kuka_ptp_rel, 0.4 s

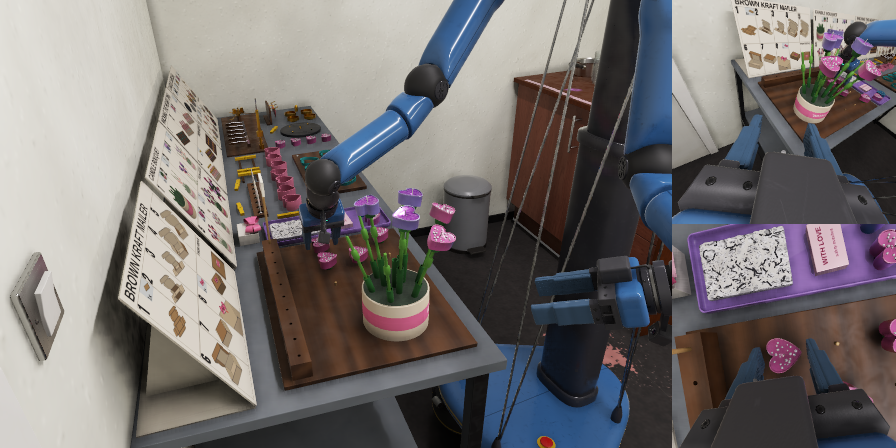R joints -15 35 38 -23 -84 117, 582 -173 47, -6 -42 -91, -99 13 0, 57. L joints 57 4 90 70 -103 -89, 438 391 205, 66 -66 -36, -71 -71 0, 57. Torso joints 839. Base. Camera 899 829 660, -30 -83 -48, -93 37 -6

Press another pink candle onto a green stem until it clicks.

R: PTP_REL {A1 0.25, A2 0.80, A3 -2.89, A4 -0.19, A5 1.90, A6 0.63}
R: GRIP(16.9)
